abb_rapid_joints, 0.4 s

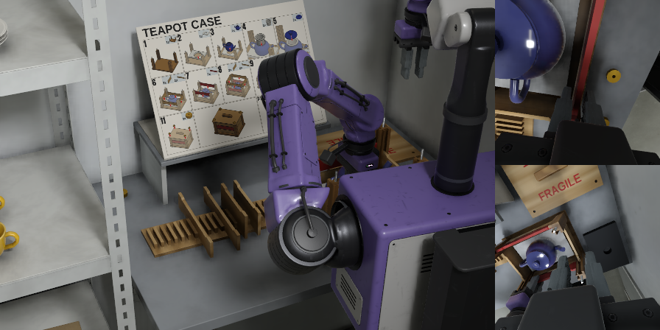R joints 132 13 31 53 3 -106 54, 625 -225 301, 0 0 -100, -9 -100 0, 23. L joints 131 -6 42 92 -19 -60 -9, 463 -28 98, 0 -1 -100, -99 -14 0, 18. Torso joints 730. Base. Camera -890 628 1133, 80 -24 -54, -28 -96 1
T_ROB_R: MoveAbsJ [132.4,13.3,30.9,52.9,2.9,-105.8,53.6], vmax, fine, tool0;
T_ROB_R: g_MoveTo 23.1;
T_ROB_L: MoveAbsJ [131.1,-5.9,41.6,91.5,-19.0,-59.6,-8.6], vmax, fine, tool0;
T_ROB_L: g_MoveTo 18.0;
Set_torso [730.0];
Set_base [0.0,0.0,0.0];

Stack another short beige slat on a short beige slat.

T_ROB_R: MoveAbsJ [137.5,8.6,32.1,65.9,1.9,-95.9,59.8], vmax, fine, tool0;
T_ROB_R: g_MoveTo 21.6;
T_ROB_L: MoveAbsJ [137.9,0.1,45.5,91.2,-13.2,-71.5,-8.2], vmax, fine, tool0;
